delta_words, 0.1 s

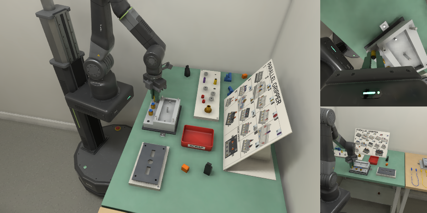R -28 713 833, 0 100 0, 69 0 -72, 13. Base. Camera 774, 0 68 73, 100 1 0

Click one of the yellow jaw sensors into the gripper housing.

R left 1 down 5 away 1 close 13
